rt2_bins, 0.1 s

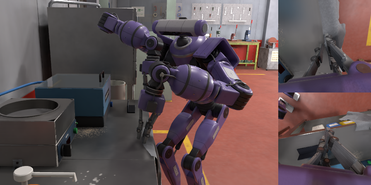R 454 50 96, 16 8 -98, 89 42 18, 0. L 691 225 23, 16 -16 -97, -68 69 -23, 11. Camera 1349 853 425, -69 -68 -25, -70 71 1

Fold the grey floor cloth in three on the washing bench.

0 128 128 128 128 128 128 255 135 120 128 125 125 128 233
